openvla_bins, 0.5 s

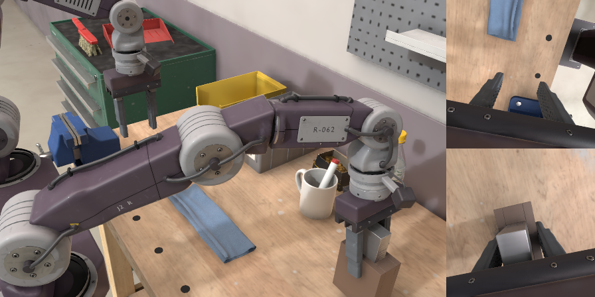R 252 199 774, 10 91 41, -84 29 -45, 50. L -196 -50 1021, 0 83 55, -85 29 -44, 59. Camera 1582, 0 -84 -55

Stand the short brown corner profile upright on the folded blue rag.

115 114 126 128 128 128 91 128 128 128 128 128 128 138
